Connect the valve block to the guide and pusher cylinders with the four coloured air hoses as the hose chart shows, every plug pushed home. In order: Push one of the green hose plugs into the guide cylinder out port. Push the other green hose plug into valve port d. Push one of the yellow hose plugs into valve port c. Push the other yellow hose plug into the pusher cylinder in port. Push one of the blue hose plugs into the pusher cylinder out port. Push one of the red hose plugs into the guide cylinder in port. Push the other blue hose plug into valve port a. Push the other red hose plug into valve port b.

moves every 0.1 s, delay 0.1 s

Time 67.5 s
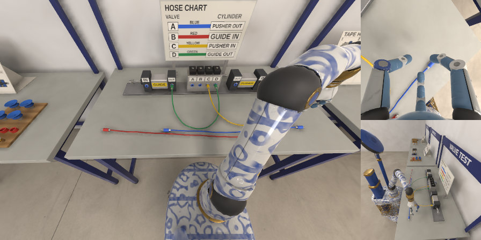C552 R647601349532594512523504403045t500470647i526515647m474515646e555540302 E500553

R511510478499518500500
R509509482499515500500
R506506488500510500500
R504503493500506500500
hold
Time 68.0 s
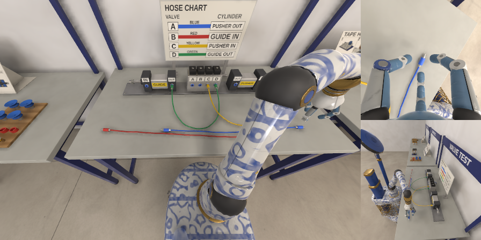C552 R651605340534594503496505400045t500470647i526515647m474515646e556541304 E500553

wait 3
R500500500
hold
hold
R498507497t500505500i495498500m504498500
R496515495
R495523492500499500500i496498500m504498500
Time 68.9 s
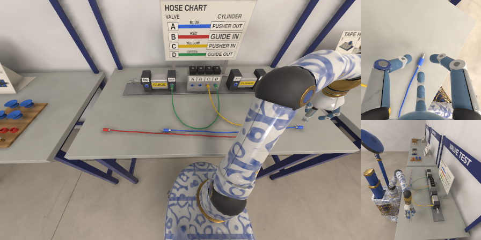C552 R651607339534594503495504400041t500472647i524514647m475514647e555541304 E500553

R494527491t500506498i493495497m507496497
R495525493t500501500i500499500m501499500
R496520495
R498516497t500498501
R499513498
